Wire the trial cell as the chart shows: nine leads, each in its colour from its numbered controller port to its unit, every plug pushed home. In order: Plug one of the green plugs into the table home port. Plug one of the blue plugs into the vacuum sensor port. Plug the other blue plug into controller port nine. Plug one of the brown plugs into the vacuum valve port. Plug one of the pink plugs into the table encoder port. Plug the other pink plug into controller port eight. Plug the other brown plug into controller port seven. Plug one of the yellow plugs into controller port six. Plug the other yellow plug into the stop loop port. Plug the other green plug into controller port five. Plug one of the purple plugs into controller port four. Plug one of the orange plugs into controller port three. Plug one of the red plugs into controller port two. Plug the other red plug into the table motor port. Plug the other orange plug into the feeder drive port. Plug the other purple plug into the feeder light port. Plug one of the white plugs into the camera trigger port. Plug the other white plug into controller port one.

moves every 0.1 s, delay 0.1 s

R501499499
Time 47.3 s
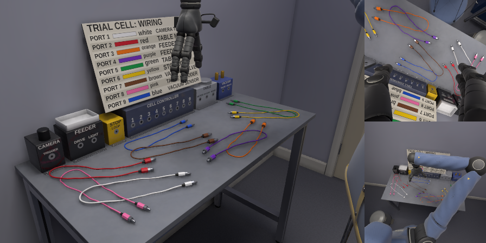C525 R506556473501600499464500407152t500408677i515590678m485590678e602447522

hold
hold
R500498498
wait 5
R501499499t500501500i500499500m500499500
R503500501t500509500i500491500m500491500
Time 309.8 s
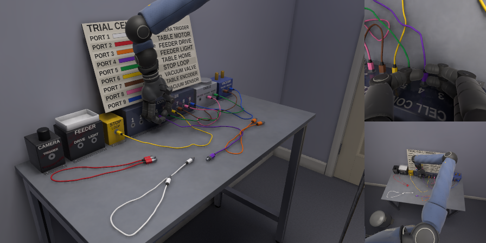C525 R480616511517597517436524427004t500485658i515508660m485513660e552476526

R493498505
R493498506
R500498499
hold
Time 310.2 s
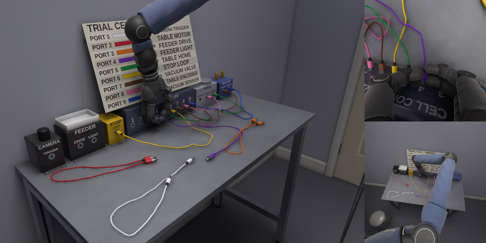C525 R479616511517597518436524427004t500485658i515508660m485513660e552476526

hold
R500498499
hold
hold
R500498499
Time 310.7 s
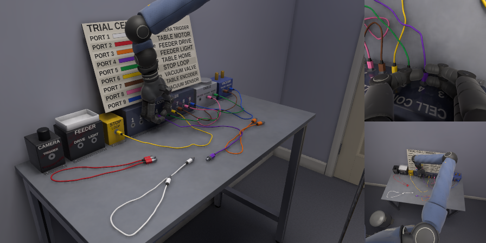C525 R479616511517597517436524427004t500485658i515508660m485513660e552476526

hold
hold
R501497498t500515491i500488493m500487494
Rt500507496i500497497m500495497
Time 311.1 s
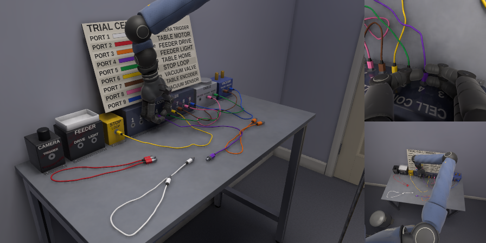C525 R479616511517597517436524427004t500485658i515508660m485513660e552476526

Rt500497499i500508499m500504499
R501497498t500493500i500512500m500507500
R502497497t500492500i500513500m500508500
R502496497t500495501i500507501m500506501
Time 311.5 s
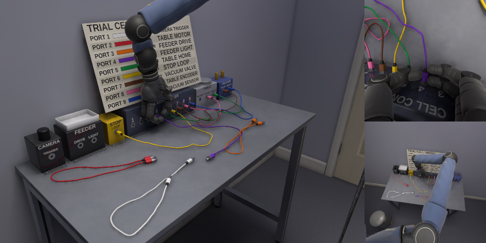C525 R480616510517597517436524427017t500479658i515518659m485519660e553476526

R501493497m500502501
R502490495
R506490493t500501500m500499500
R512492491500501500500
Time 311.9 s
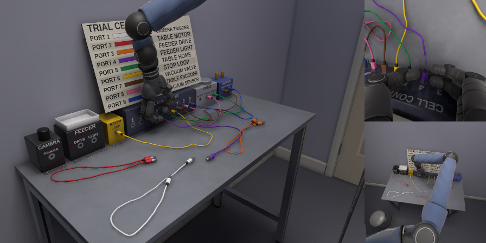C525 R481613509517597517436524427021t500477659i515521660m485521660e554474527

R521490489500504500500
R528488489499507501500
R533488498498511502500e530495517
R535489508498516502500
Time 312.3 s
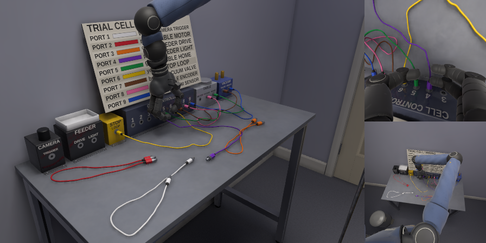C525 R492609506517597515428522434020t500478659i515521660m485521660e564472533

R536493517498521502500
R539498522497523503500
R545499521498524504500
R551498516498525504500
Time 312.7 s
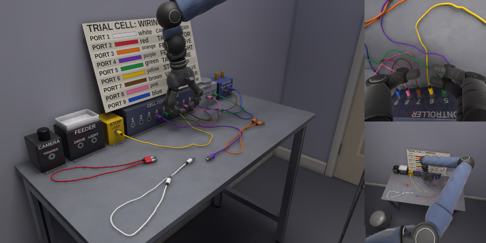C525 R509607515515599506409517461020t500478659i515521660m485521660e587474543

R553498511499525504500e566504518
R556498510499525504500e569503514
R556498510499525504500
R557499510500525504500
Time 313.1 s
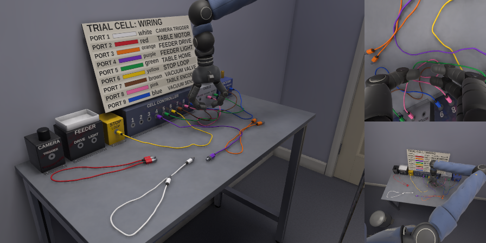C525 R533607520510600500400510498020t500478659i515521660m485521660e618476550

R557500509501524504500
R556499509501524504500
R556500509501523503500
R554502509501521503500
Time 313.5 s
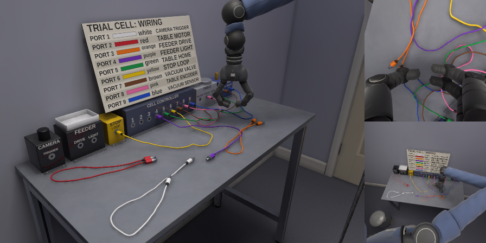C525 R558607524503600499406504535020t500478659i515521660m485521660e651479549

R548505507501518503500
R541508506501513502500
R529509504501508501500
R519508503501504500500
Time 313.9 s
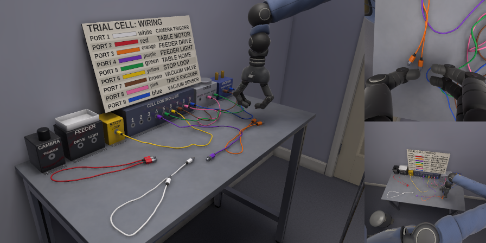C525 R575611528500600500416500554020t500478659i515521660m485521660e673481544

R510505501500502500500
R504502499
R502500499
hold
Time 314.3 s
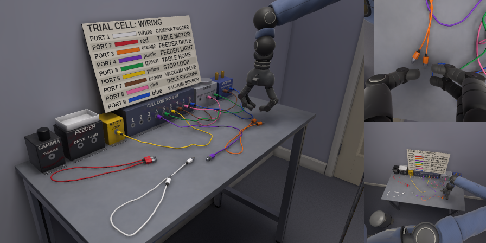C525 R578613528500600500417500555020t500478659i515521660m485521660e675481543

hold
hold
R501497497500499500500t500491500i500508500m500509500
R501496496500497500500t500484503i500517505m500517505
R499495495501493501500t500482510i500519514m500519514
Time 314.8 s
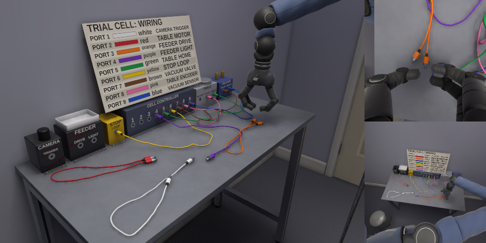C525 R578613528500600500416500554029t500474659i515525660m485525660e676481543

R498494495501489501500t500482516
R498495493501484502500
R497497492501480503500i500505505m500505505
R497498491501477503500t500497502m500504503
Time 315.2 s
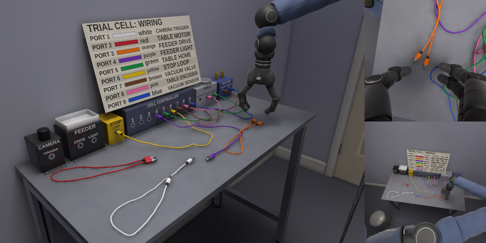C525 R577611526497600501407497536066t500453675i515542674m485541674e677481542

R496498490501476503500t500501500
R496498491501476504500t500501499
R496498491500476504500e510503495
R496499490500476503500e508503496
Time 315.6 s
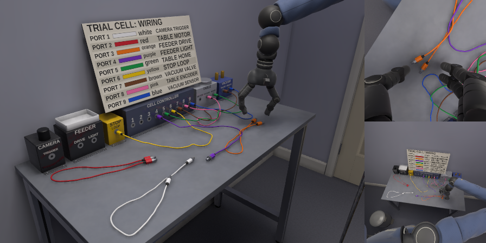C525 R575611522492600500400492500070t500453675i515546677m485545677e680481541

R496499491499476503500e507503497
R496500491499476504500
R497501491499476504500
R496501491499477503500
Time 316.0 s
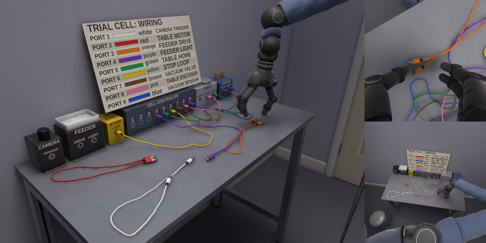C525 R573612518487599495408486463070t500453675i515546677m485545677e682482541

R496501492498478502500
R497500493498482502500
R498500495499487502500
R499499496499492501500
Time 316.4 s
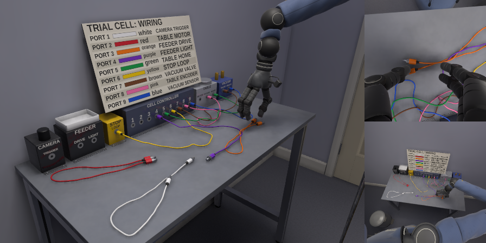C525 R571612516486598489424482438070t500453675i515546677m485545677e680482541

R500500497499496501500
R501506498
R501512499
R500508499
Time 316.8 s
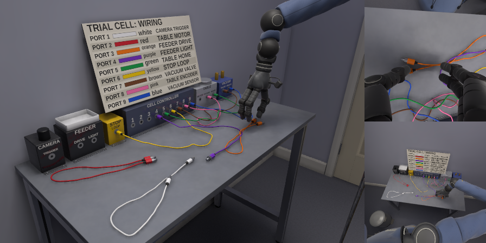C525 R571615515486598487427481434070t500453675i515546677m485545677e679482542

hold
hold
hold
R500501499
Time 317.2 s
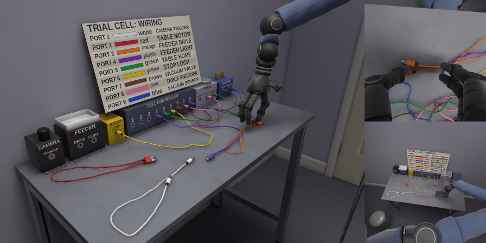C525 R571616515486598487427481434070t500453675i515546677m485545677e679482542

R500504500
R501504500500499500500
R501503500
hold
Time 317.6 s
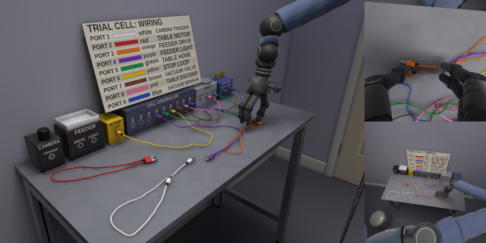C525 R571618515486598487428481433070t500453675i515546677m485545677e678482542

hold
hold
hold
hold
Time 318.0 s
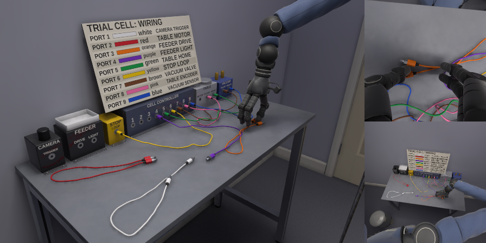C525 R571619515486598487428481433070t500453675i515546677m485545677e678482542

R501498498
R502498497
R504498495
R507498491
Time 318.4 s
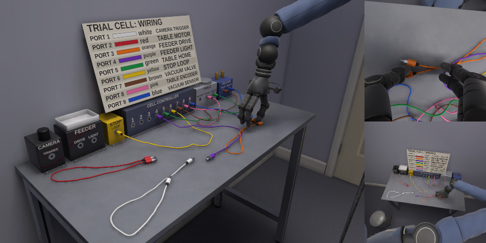C525 R572618515486598487428481433070t500453675i515546677m485545677e678482542

R510498488501500500500
R512499486
R513499486
R512499486
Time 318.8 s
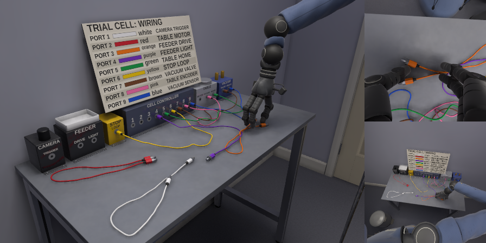C525 R576618510486598488428481433070t500453675i515546677m485545677e682482540

R510499487
R508499490
R505498494
R502495498
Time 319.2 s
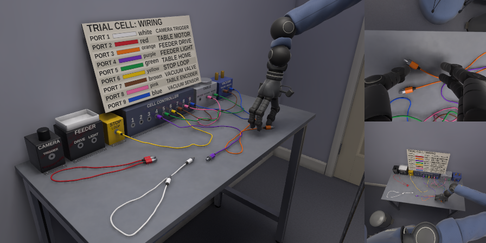C525 R580619506486598488428481433070t500453675i515546677m485545677e685482539

R499492501
R498487501
R498484500
R499489499
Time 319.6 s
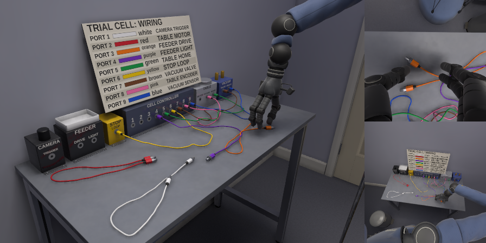C525 R580615506486598488428481433070t500453675i515546677m485545677e687482538

R500495499
hold
hold
R501499500500502500500t500504495i500496494m500496494
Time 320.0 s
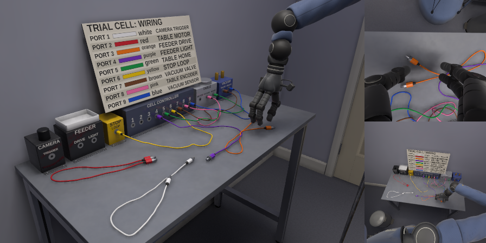C525 R580613506486598488428481433070t500453675i515546677m485545677e687482538

R501498500501504500500t500508489i500488483m500488483
R500498502501509499500t500511485i500489485e503504498
R500499505501514498500t500510488i500490490m500490490
R499499510502519498500i500490497m500490497
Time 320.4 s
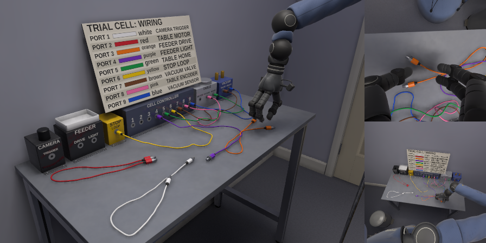C525 R579613508486598490421482441048t500463663i515533662m485533661e687483538

R500499512502524497500t500504498i500489499m500488500
R499498513501527497500t500503500i500495500m500495500
R499498514501529497500t500505501i500495500m500495500
R499498514501530496500t500507500i500496500m500497500
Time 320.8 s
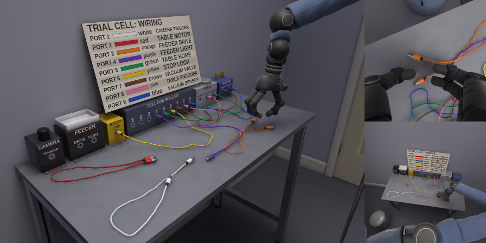C525 R579613514488599496404487474032t500469659i515524660m485523660e685482539

R499498515501530495500t500505500
R498498515501530496500t500504500
R498498514500529496500t500504500
R499498514499528496500t500501499i500499499m500498499
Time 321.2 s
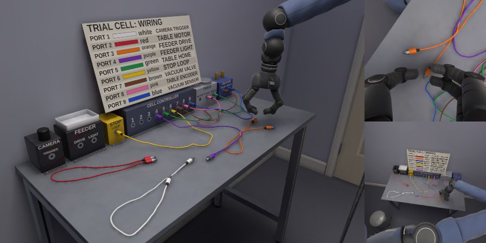C525 R578613521494600501402494520022t500476659i515520660m485520660e679482542

R499498513499526497500t500503498i500497499m500496499
R499499510499521497500t500501500i500501500m500499500
R500499507499515498500i500501501m500501501
R500498505500510499500
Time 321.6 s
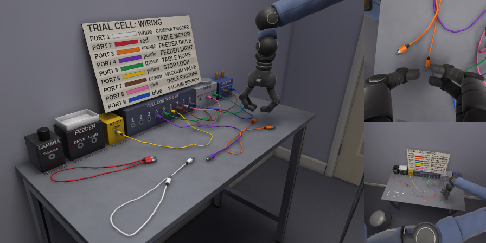C525 R578613526499600500415499553018t500478658i515519660m485518660e675482543

R500498502501505499500
R500498500500502500500m500501500
hold
hold
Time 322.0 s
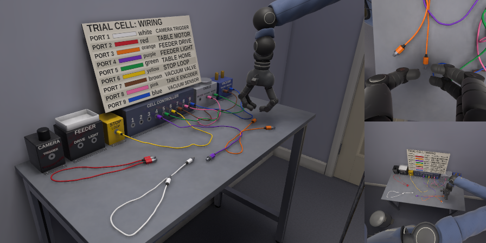C525 R578613528500600500419500559020t500478659i515520660m485520660e675482543

hold
R496507492501500500500
R491516487
R491519488
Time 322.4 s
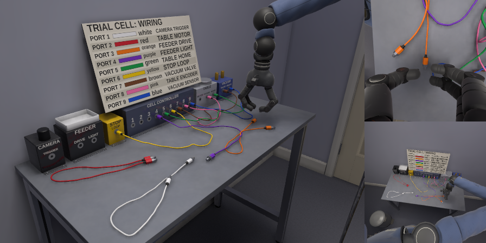C525 R577615526500600500419500559020t500478659i515520660m485520660e670482544

R495518492e483501506
R498514496500500500500
R500510499
R501507498
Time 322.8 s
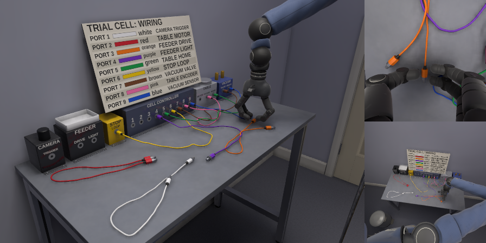C525 R574623524500600500419500559020t500478659i515520660m485520660e664482546

R501504498
hold
hold
R500499499
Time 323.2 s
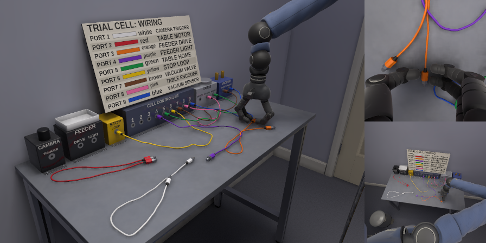C525 R574625523500600500419500559020t500478659i515520660m485520660e664483546

hold
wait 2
Rt500505500i500495500m500495500
R500499498
Rt500505500i500495500m500495500
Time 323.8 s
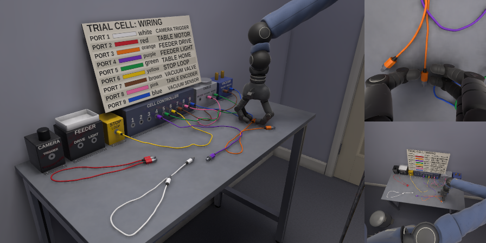C525 R574626524500600500419500559015t500480659i515518660m485518660e664483546

Rt500504500i500494500m500494500
Rt500498500i500495500m500500499
R501498499i500494500
Rt500500499i500499499m500498499
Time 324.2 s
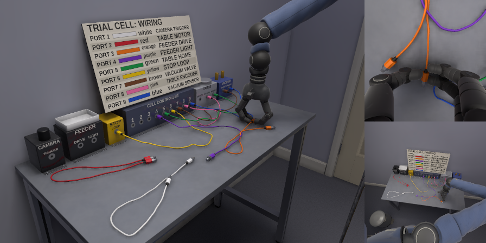C525 R574626523500600500419500559010t500482659i515512661m485516661e664483546

Rt500508496i500496496m500493497
Rt500514493i500491494m500488495
R500498498t500518490i500487493m500485493
R500497498t500515492i500488494m500487494
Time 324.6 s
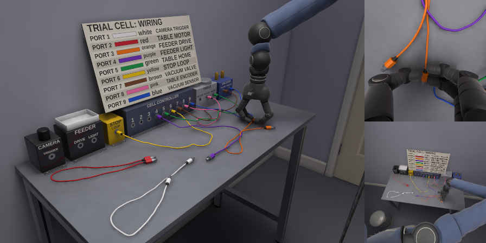C525 R574626523500600500419500559005t500484658i515510659m485513659e664483546

R500496499i500489494
R500494499t500515491i500488494m500486493
R498491498500499500500t500516490i500488493
R493486497500496500500i500487493m500485492
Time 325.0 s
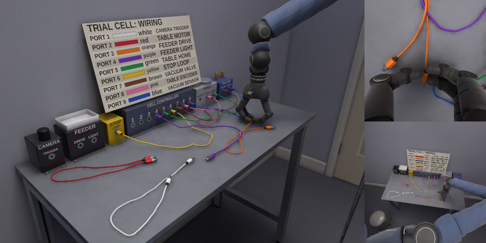C525 R574624523500600500419500559004t500485658i515510659m485513660e664482546

R486481495500493499500t500514492i500490495m500488494
R474477492499489498500t500512493i500491496m500489495
R463476490499484497500
R454480488499479496500t500514491i500489494m500487493e443493509
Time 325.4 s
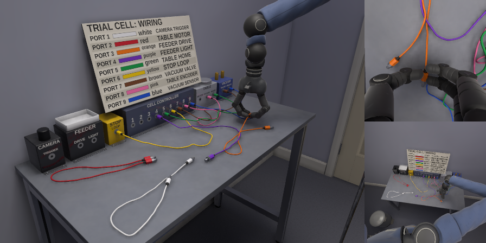C525 R565616521502600499412502547004t500485659i515510660m485513660e654481548

R449485486499477495500t500516490i500488493m500486492e432490508
R446491485499476495500t500514491i500489494m500487493e425491503
R446496485499475495500t500516490i500488493m500486492e424494500
R445497484500474496500t500517489i500487492m500484491e425495495
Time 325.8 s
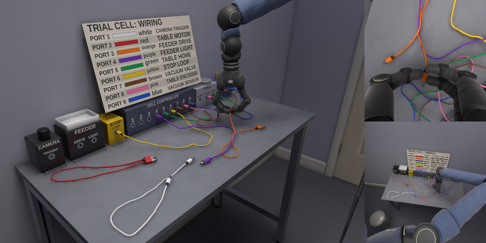C525 R543611515509600499401509513004t500485659i515509660m485513660e621477550

R446498484501475496500e427496491
R446498484501476496500e429497487
R446498485501476496500e430497482
R447497485502475496500e433497479
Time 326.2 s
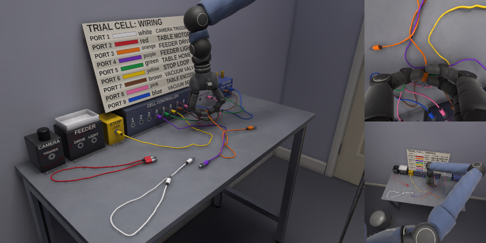C525 R519611509515599504404515475004t500485659i515509659m485512660e589475544

R446498484502475496500e435497476
R449499482502476497500e439497473
R453500480503478497500
R461503480503482498500
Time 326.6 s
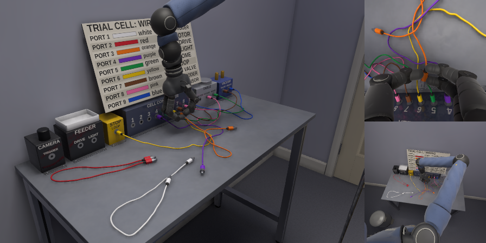C525 R496611502517598512421521442004t500485659i515509659m485512660e562473532

R468506482502486499500
R475506490501491500500
R480506498501496500500t500516490i500488493m500486492
R485505503t500513492i500490495m500488494
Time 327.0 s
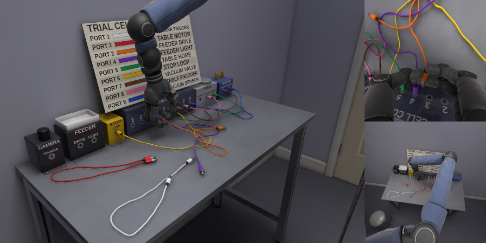C525 R482614497517597518434525429004t500485659i515509659m485512660e549475524

R489502505
R493499505
R496498503500499501500
R498498501
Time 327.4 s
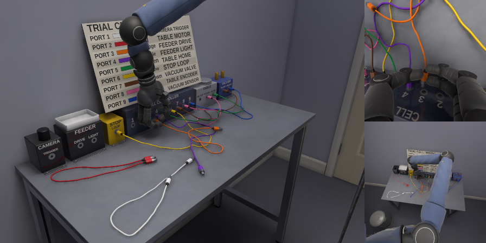C525 R477616499517597518434525429004t500485659i515509660m485512661e547476522

R499498500
hold
hold
hold
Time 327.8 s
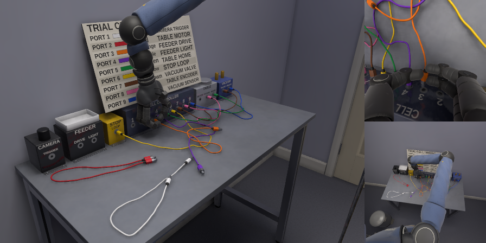C525 R477616500516597518434524429004t500485659i515509660m485512661e547476522

hold
hold
hold
hold
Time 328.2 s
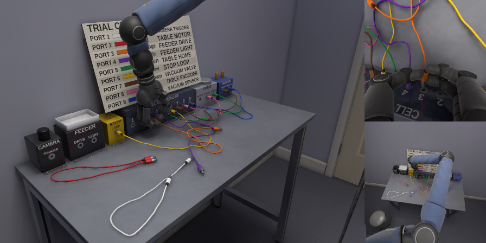C525 R477616500516597518434524429004t500485659i515509660m485512661e547476522

hold
hold
hold
hold
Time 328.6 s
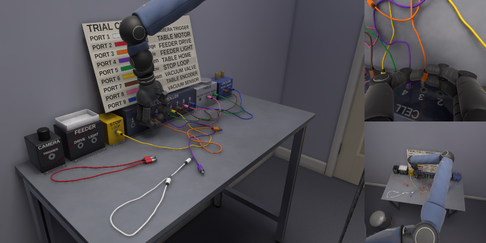C525 R477616500516597518434524429004t500485659i515509660m485512661e547476522

hold
hold
R500499500500498500500
R499500501499494499500
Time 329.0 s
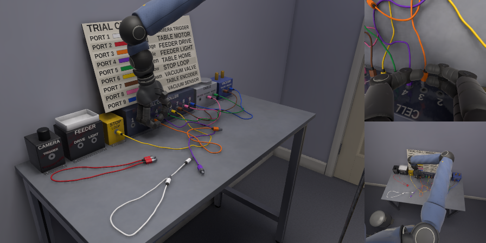C525 R477616500516597518435524428004t500485659i515509660m485512661e547476522

R499500502499492499500e497499498
R497499502t500514492
R496498502t500513493
R497499502
